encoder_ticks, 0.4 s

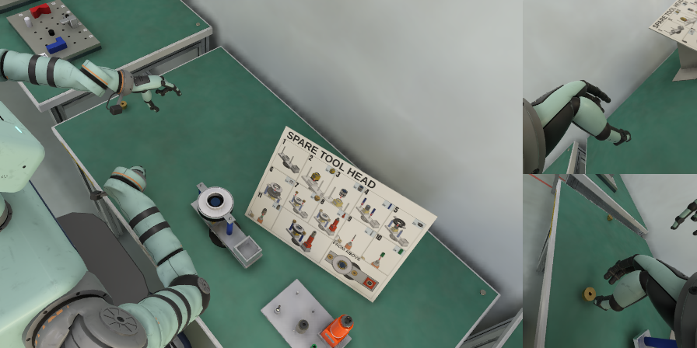R joints 39 -1 -69 96 37 -90 66, 297 179 69, 0 -1 -100, 67 75 0, 34, tips 13 16 105, 20 62 105, 5 62 105. L joints 16 76 -27 123 36 -37 68, 479 289 212, 40 -21 -89, -88 18 -43, 42, tips 13 -2 104, 12 -76 105, 5 -37 62. Torso joints 319. Base. Camera 88 -429 1080, 42 36 -83, 75 -65 10
2497,2033,1265,3135,2470,1022,2794,34,13,16,105,20,62,105,5,62,105,2230,2916,1736,3442,2455,1623,2826,42,13,-2,104,12,-76,105,5,-37,62,319,0,0,2048

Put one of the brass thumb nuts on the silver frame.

2494,2034,1258,3123,2458,1045,2789,34,13,16,104,20,63,105,5,63,105,2230,2916,1736,3442,2455,1624,2826,42,13,-2,104,12,-76,105,5,-37,62,319,0,0,2048
